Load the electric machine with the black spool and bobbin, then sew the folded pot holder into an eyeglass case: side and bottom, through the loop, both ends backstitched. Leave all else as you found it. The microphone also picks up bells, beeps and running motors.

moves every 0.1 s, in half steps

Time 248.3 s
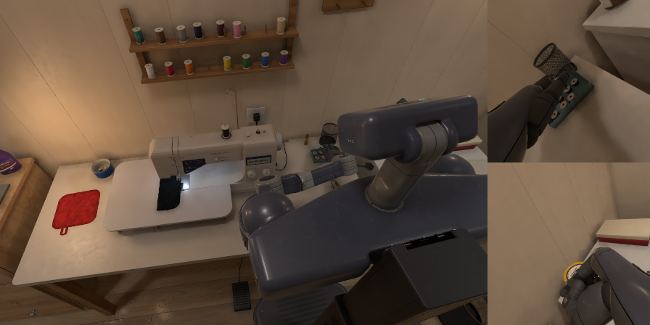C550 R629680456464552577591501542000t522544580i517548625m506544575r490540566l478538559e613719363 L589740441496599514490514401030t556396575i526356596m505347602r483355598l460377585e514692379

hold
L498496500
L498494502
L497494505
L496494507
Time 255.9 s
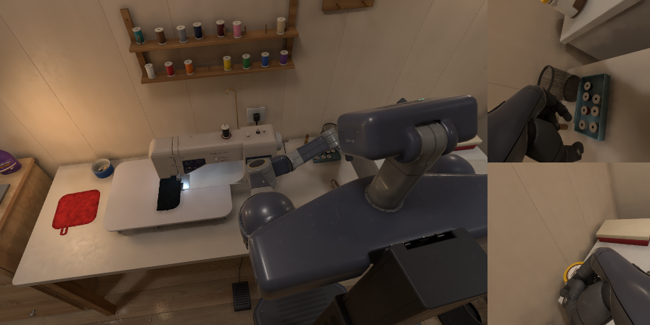C550 R629680456464552577591501542000t522544580i517548625m506544575r490540566l478538559e613719363 L578730457473594521438500422019t515477624i515429626m506457574r490460566l479461560e507681387

L498522510500498500500t500496499i500506499m500500497r500500498l500500497
L500522510t500499500i500501500m500499500r500501500l501500500
L500522508t500496499i500505499m500500499r500500499l501500500
L501522506t500498500i500501500m500500502r500500501l500500501e508498502
L498520508i500502500m500500501
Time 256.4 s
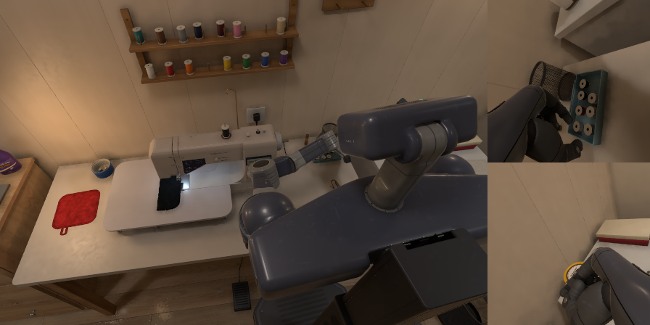C550 R629680456464552577591501542000t522544581i517548625m506544575r490540566l478538559e613719363 L578737460473594521438500421015t515474624i515432625m506457574r490460565l479461559e510681387

L496516507t500497500i500504500m500500498r500500498l500500498
L499514504t500500501i500501500m500500501r500500501l501500500
L500514502t500496499i500504499m500500499r500500499l500500499
L500512502t500501500i500498500m500500502r500500501l500500501
L498508500r500500501l500500501
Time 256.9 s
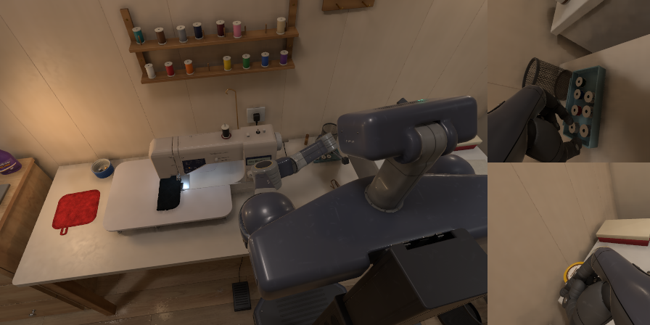C550 R629680456464552577591501542000t522544580i517548625m506544575r490540566l478538559e613719363 L578741462473594521438500421012t515472624i516434625m506457574r490460565l479461559e511682386

hold
L498498498
Li499500500
Lt500496500i500503500
L498500500i500503500
L498502500i500504500
L500504500t500497500i500503500
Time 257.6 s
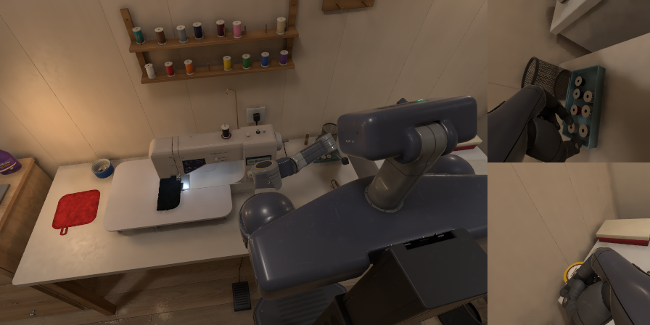C550 R629680456464552577591501542000t522544581i517548625m506544575r490540566l478538559e613719363 L578741462473594521438500421009t515470624i516436625m506457574r490460566l479461560e512682386

L500506500500502500500t500497500i500504500
L498506500t500499500i500501500
L498506500t500496499i500505499m500500497r500500498l500500498
L498506500t500499500i500501500m500499500r499500500l501500500
L500506500t500496499i500504499m500500498r500500498l500500499
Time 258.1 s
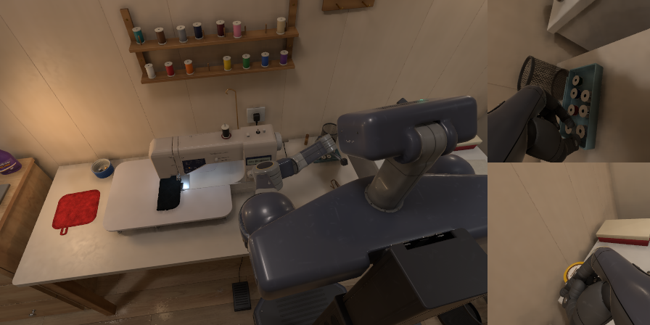C550 R629680456464552577591501542000t522544580i517548625m506544575r490540566l478538559e613719363 L578744463473594521438500422002t515466624i516441625m506457573r490460565l479461559e513683386

L500504500t500501500i500499500m500500501r500500501l500500501
L498504500t500497499i501504499m500500499r500499499l500500499
Lt500501500i500499500m500500501r500500501l500500501
Lt500498500i500502500m500500499r500500498l500500499
Lm500500497r500500497l501500497
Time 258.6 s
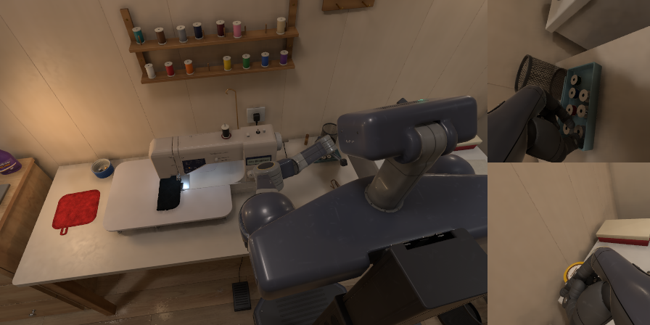C550 R629680456464552577591501542000t522544580i517548625m506544575r490540566l478538559e613719363 L578745463473594521438500422000t516464623i516442624m506457572r490460564l478461558e513683386

Lt500498500l501500497
Lt500502501i500498501m500500503r500500503l500500502
Lt499503501i499496501m500501503r500500502l500500503
L498500498m500500502r500500502l500500502
Lm500500501r500500501l500500501
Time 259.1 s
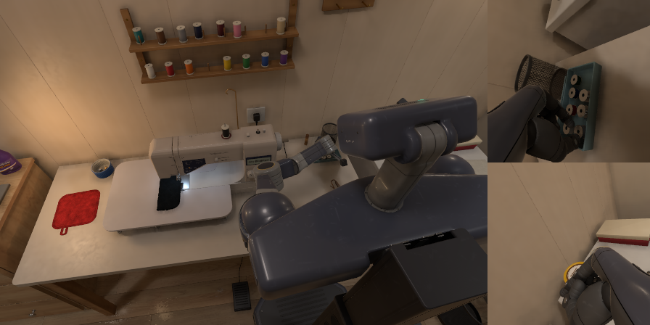C550 R629680456464552577591501542000t522544580i517548625m506544575r490540566l478538559e613719363 L578745463473594521438500422002t515466624i516440625m506457573r490460565l479461559e513683386

L498500498t500501500
L498500498
L498502498
hold
L498500498
L498500498
L498502498
hold
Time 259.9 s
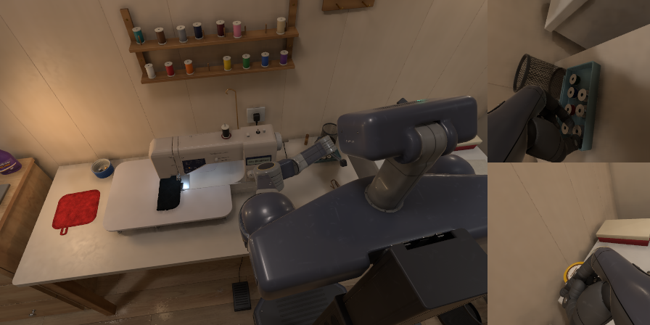C550 R629680456464552577591501542000t522544580i517548625m506544575r490540566l478538559e613719363 L578746463473594521438500422003t515466624i515440625m506457574r490460566l478461560e513683386

L498498498t500501501
hold
Lt501501501
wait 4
Lt501501500
hold
L500498500
L502498502t501502500
hold
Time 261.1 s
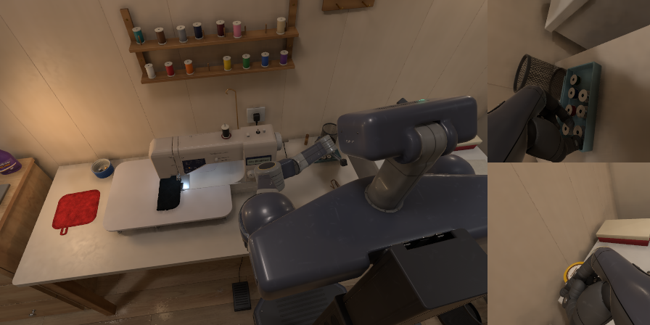C550 R629680456464552577591501542000t522544580i517548625m506544575r490540566l478538559e613719363 L578746464473594521438500422005t515468625i515440625m506457574r490460566l478461560e514683386

L502498500
L502500500
L502500500t500499500
L502498500
Lt500498499
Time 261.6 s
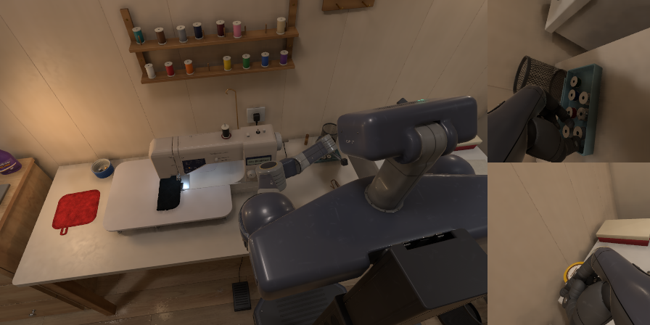C550 R629680456464552577591501542000t522544581i517548625m506544575r490540566l478538559e613719363 L579745464473594521438500422005t515468625i515440625m506457574r490460566l478461560e515682386

L498500500
L498500500t501498499
hold
Lt500499500
hold
L498496498t500502501i500501500
L498492498t501498500i501505499m500500499r500500499l501500499
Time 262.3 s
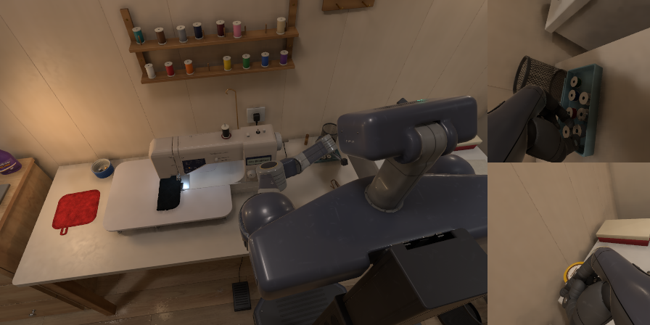C550 R629680456464552577591501542000t522544580i517548625m506544575r490540566l478538559e613719363 L579746465473594521438500422003t515466624i516440625m506457574r490460566l478461560e516682386

L498492498t500500501i500499500m500499500r500500501l501500500
L498494498i500498500
Lr500500501
hold
hold
Lt500507499i499494500
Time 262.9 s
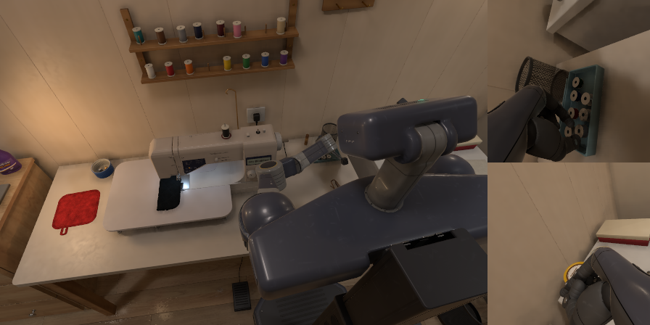C550 R629680456464552577591501542000t522544580i517548625m506544575r490540566l478538559e613719363 L579745465473594521438500422004t515467625i516439625m506456574r490460567l479461560e515682386

L497500495
L497500493
Lt500502500
L499498496i500499500
L497498493
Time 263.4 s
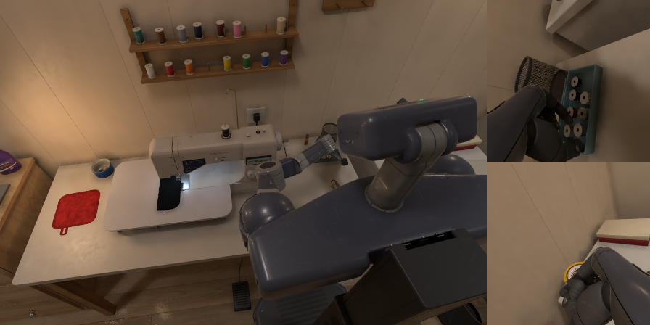C550 R629680456464552577591501542000t522544580i517548625m506544575r490540566l478538559e613719363 L579745464473594521438500422013t515473624i515434625m506456574r490460567l479461560e515683386

hold
hold
hold
L500498500
L502500500500500498500
L504500501
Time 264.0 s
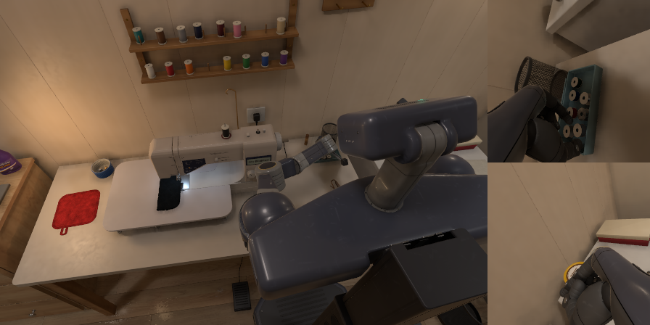C550 R629680456464552577591501542000t522544580i517548625m506544575r490540566l478538559e613719363 L579745464474594521438500422013t515473624i515434625m506456574r490460566l479461560e515683386

L500502498
L498502498
L498504498
L498502498
L498502498
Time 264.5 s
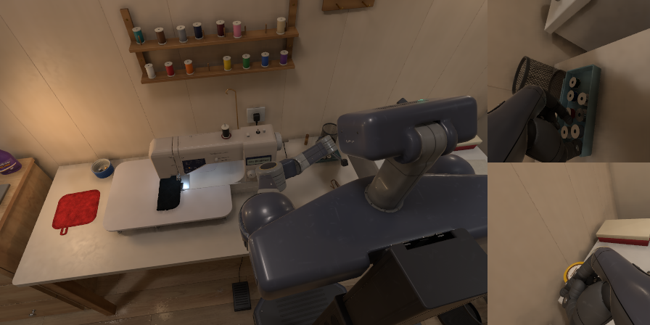C550 R629680456464552577591501542000t522544580i517548625m506544575r490540566l478538559e613719363 L580746464474594521438500422013t515473624i515434625m506456574r490460567l479461560e515683385

L498504498
L498504498
L498504498
L498504498
hold
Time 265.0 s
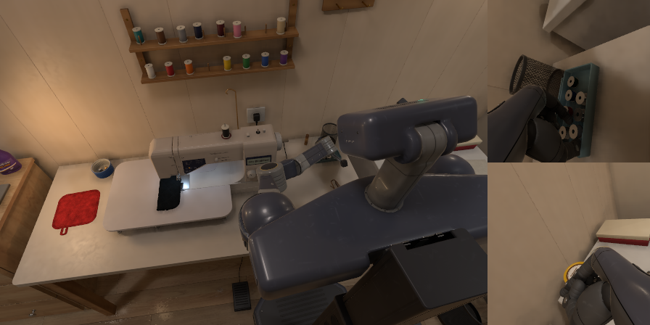C550 R629680456464552577591501542000t522544580i517548625m506544575r490540566l478538559e613719363 L579748464474594521438500422013t515473624i515434625m506456574r490460566l479461560e516683385

L498502498
L498502498
L498504498
L498498498t501501501
hold
hold
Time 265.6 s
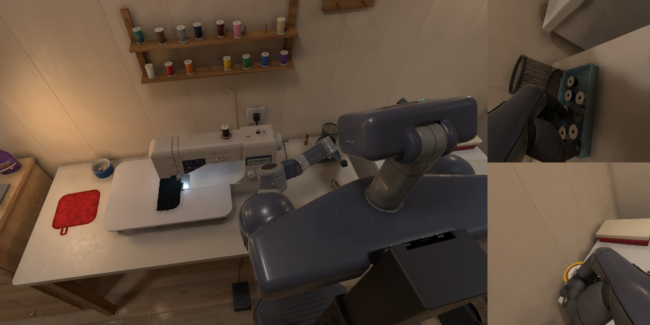C550 R629680456464552577591501542000t522544580i517548625m506544575r490540566l478538559e613719363 L579748464474594521438500422013t515473624i515434625m506456574r490460566l479461560e516683385

hold
hold
hold
L498500498497500503500
L498500498495500505500
L498500498495500505500
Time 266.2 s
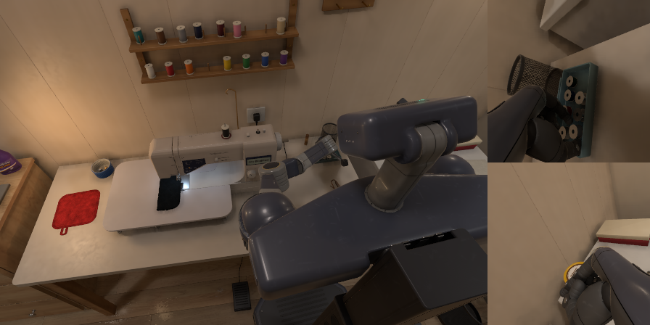C550 R629680456464552577591501542000t522544580i517548625m506544575r490540566l478538559e613719363 L579748464471594519438497422014t515473625i515434625m506456574r490460567l479461560e518682385

L498500498493500505500
Lt500500499
L498502498
hold
hold
Lt499497500i500503500
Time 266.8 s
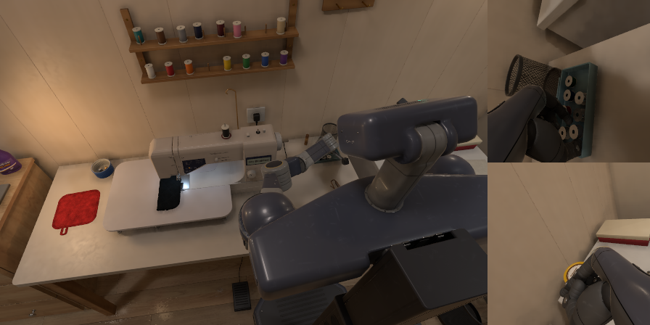C550 R629680456464552577591501542000t522544580i517548625m506544575r490540566l478538559e613719363 L580747464470594517438494422014t516473624i515434625m506456574r490460567l479461560e520681386

Lt499496500i500504500
hold
Lt500496500i501505500
Li501506500
Lt500497500i501506500
